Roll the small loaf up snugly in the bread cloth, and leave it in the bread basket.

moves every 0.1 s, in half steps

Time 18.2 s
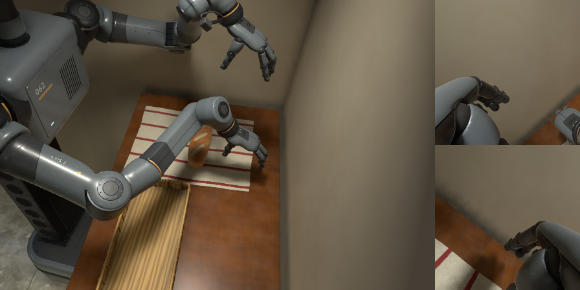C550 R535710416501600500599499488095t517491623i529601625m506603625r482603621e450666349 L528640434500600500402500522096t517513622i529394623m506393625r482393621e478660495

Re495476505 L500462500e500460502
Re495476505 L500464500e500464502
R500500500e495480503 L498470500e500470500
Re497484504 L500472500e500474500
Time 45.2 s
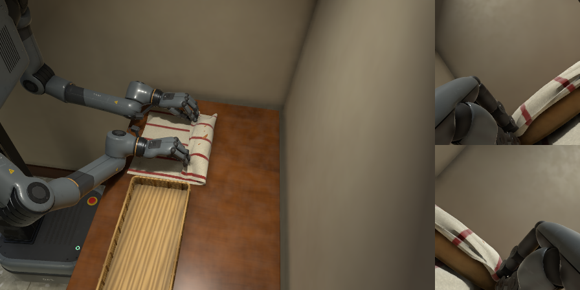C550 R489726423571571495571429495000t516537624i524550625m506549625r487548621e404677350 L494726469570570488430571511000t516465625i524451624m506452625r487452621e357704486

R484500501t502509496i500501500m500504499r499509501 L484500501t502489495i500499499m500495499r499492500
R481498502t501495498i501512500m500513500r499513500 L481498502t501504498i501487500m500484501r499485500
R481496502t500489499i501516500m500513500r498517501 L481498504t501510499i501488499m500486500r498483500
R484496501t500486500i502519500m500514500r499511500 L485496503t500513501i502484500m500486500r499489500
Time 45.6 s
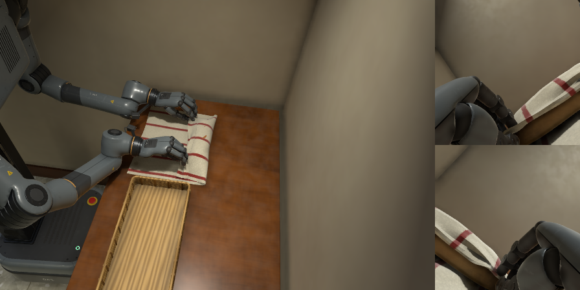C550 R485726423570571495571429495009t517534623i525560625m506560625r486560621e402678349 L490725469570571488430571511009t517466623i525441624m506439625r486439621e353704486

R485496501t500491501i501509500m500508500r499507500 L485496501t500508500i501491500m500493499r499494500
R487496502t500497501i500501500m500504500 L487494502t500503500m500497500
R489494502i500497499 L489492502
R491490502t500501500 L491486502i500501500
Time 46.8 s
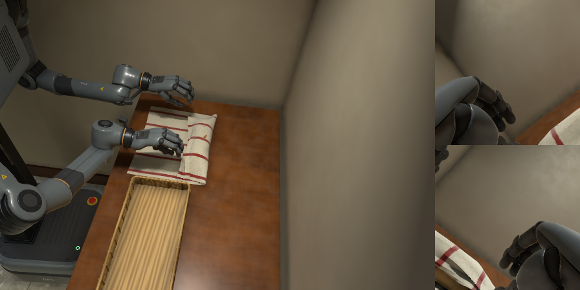C550 R480716423570571495571430495025t517527624i525567624m506567625r486567621e402675344 L486708471570571495429570509025t517474623i525433624m506433625r486433621e350704492

R504482503502502502500 L511450506502494500500e528498543
R507482504501502504500 L514448509502492502500e540496553
R511482508 L521444508501492504500
R514482511499500504500 L525440509501492504500e553492531
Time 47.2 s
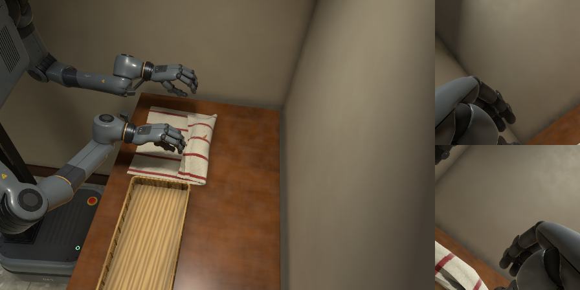C550 R482712424568573495573432495025t517526624i525567624m506567625r486567621e403674344 L489695473569573499428569506024t517474623i525433624m506433625r486433621e358703501

R518484514501500506500 L529440508501494504500
R522484515500502508500 L531438510501492504500
R523484517500502508500 L534436513501492504500
R527482520500502508500 L536434512501492504500
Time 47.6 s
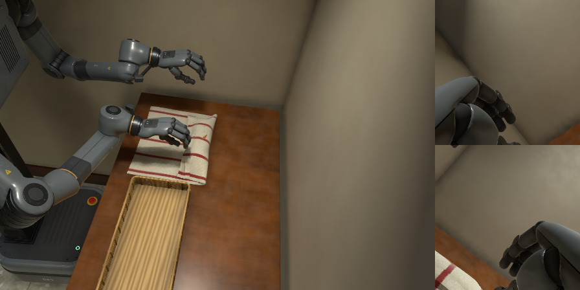C550 R486708427564577494577436494025t517526624i525567624m506567625r486567621e406673348 L496682475566575504425566502024t517474623i525433624m506433625r486433621e371701504

R530484523500502508500e523490525 L540436512501490506500
R534486523502502509500 L545434511501490506500
R536488526502502511500 L549432508501490506500
R536488526502502511500 L551430510500490508500
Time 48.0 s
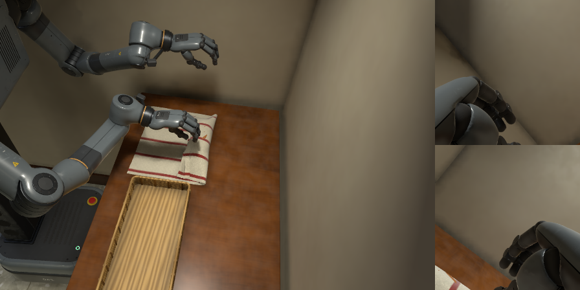C550 R493706432558581494581442492025t517526624i525567624m506567625r486567621e410672354 L505668478562578509422563497024t517474623i525433624m506433625r486433621e388696503

R535488528502502511500 L552428513500490508500
R539488528500502510500 L556424516501488506500
R539488528500502510500 L554428515501488506500
R525492517501502506500 L533456509
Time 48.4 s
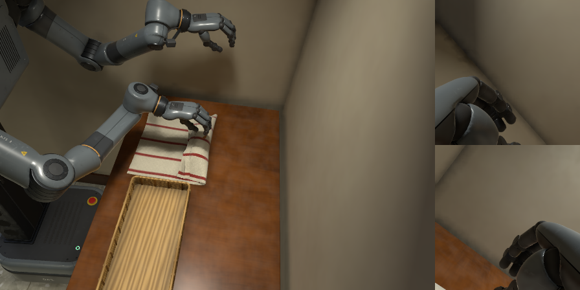C550 R501703438551586493585448490025t517527624i525567624m506567625r486567621e415670363 L517653481556582514419558490024t517474623i525433624m506433625r486433621e406685499

L509484504500498502500
hold
hold
hold
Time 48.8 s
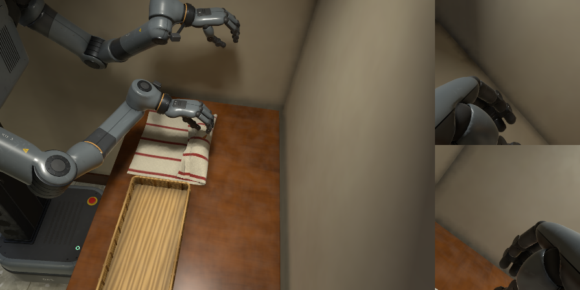C550 R502703439550586493586449490025t517527624i525567624m506567625r486567621e415669364 L518650481555582514418557490024t517474623i525433624m506433625r486433621e408683499

hold
R502500500 L502502500
R502500500e504492501 L502502500
hold
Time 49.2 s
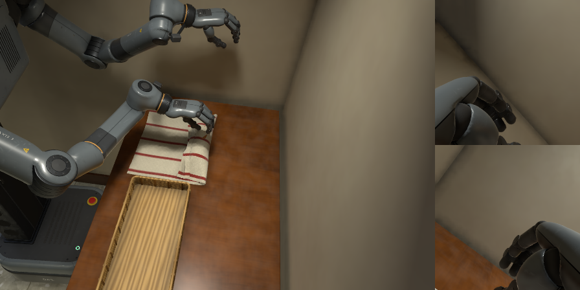C550 R502703439550586494585449490025t517526624i525567624m506567625r486567621e416669364 L519651481555582514418557490024t517474623i525433624m506433625r486433621e408683499

hold
R500502500500500502500
hold
Rt504502500i500505501m500501500
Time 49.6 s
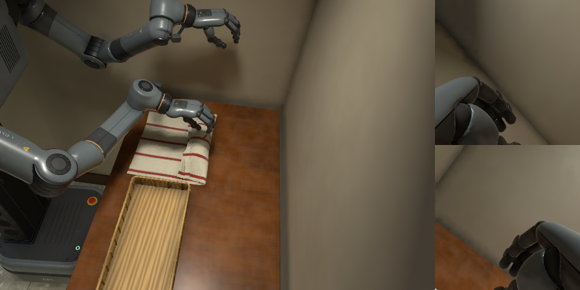C550 R503703439550586493586450490025t517527624i525567624m506567625r486567621e416668364 L519651482555582514418557490024t517474623i525433624m506433625r486433621e408683499

Rt528514497i502523501m500512503r500505501
Rt547533485i505548493m500544502r498527502
Rt546550469i506562478m500562493r495555493
Rt521558458i505548475m500568475r494565478
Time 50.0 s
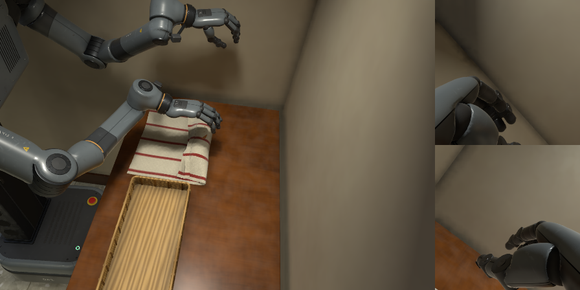C550 R503703439550586493586450490039t564555611i530614619m506608628r483595624e416668364 L519651482555582514418557490024t517474623i525433624m506433625r486433621e408683499

Rt496546464i503527480r495545478
Rt485528479i501511490
Rt489511492i501506494m500507493r499508492
Rt495504498r499505494
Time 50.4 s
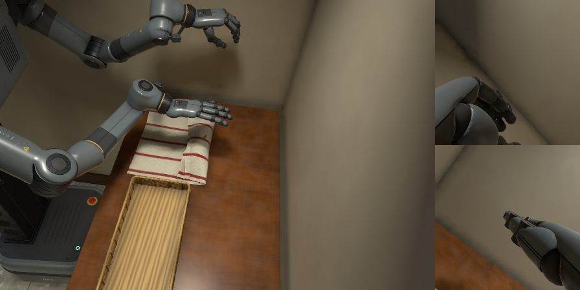C550 R503703439550586493586450490029t561601575i533642598m506651603r479641601e416668364 L519651482555582514418557490024t517474623i525433624m506433625r486433621e408683499

R502506500t497502499i500502497
R507518504i500502498m500501499
R515532507500500498500m500500499
R521540508
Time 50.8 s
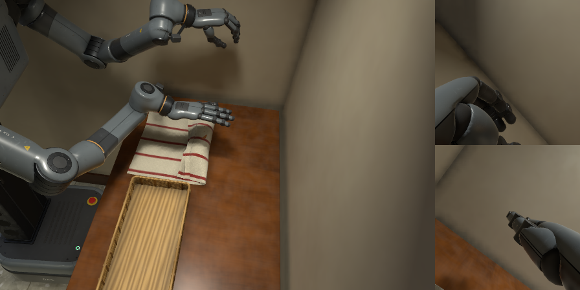C550 R504707440550586493586449490029t558603574i533643596m506653601r478644597e416669366 L519651481555582514418557490024t517474623i525433624m506433625r486433621e408683499

R523546509500500498500i500501498
R520548510500500498500i500500499
R521550508i500499501
R523550509500500498500i500499501m500500501
